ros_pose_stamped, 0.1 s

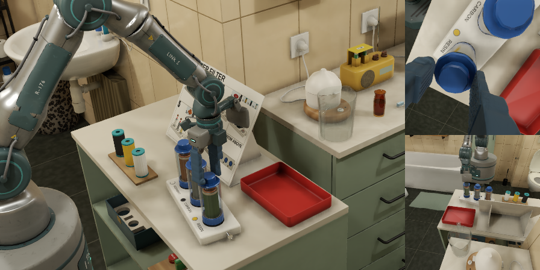R 525 146 964, 0 0 -100, 80 59 0, 48. Base. Camera 394 -1164 1838, 7 86 -50, 99 -14 -10
pose: {position: {x: 0.5248, y: 0.1461, z: 0.9639}, orientation: {x: -0.451, y: -0.893, z: -0.001, w: 0.001}}
gripper: {position: 0.0478}
base: {forward: 0.0000, left: 0.0000, turn_left: 0.000}

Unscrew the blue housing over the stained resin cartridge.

pose: {position: {x: 0.5253, y: 0.1375, z: 0.9635}, orientation: {x: -0.616, y: -0.788, z: 0.000, w: 0.001}}
